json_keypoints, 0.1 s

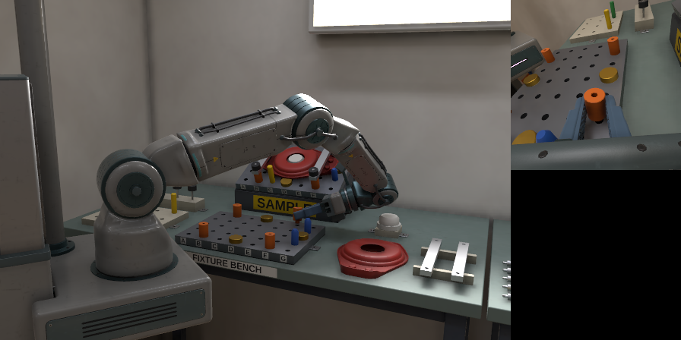R 536 173 52, -79 52 -34, 59 79 -17, 23. Base. Camera -140 -925 455, 44 87 -22, 90 -45 0
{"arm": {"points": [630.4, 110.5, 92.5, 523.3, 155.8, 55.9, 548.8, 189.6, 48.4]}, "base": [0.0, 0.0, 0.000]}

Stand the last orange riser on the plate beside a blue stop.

{"arm": {"points": [630.3, 110.5, 85.9, 530.0, 164.8, 47.3, 541.9, 180.5, 43.8]}, "base": [-0.1, 0.0, 0.000]}
